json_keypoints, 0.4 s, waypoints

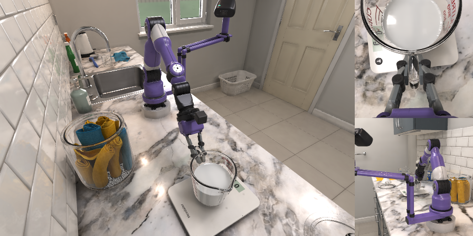R 459 -41 109, 62 -6 -78, -8 -100 1, 8. Camera 742 -251 498, -73 37 -58, 47 88 -3
{"arm": {"points": [383.9, -33.9, 202.1, 460.0, -27.3, 108.4, 457.7, -54.8, 108.7]}}

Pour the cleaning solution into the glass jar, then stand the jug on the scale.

{"arm": {"points": [382.3, -33.7, 199.4, 459.7, -31.1, 107.3, 458.1, -51.0, 107.4]}}
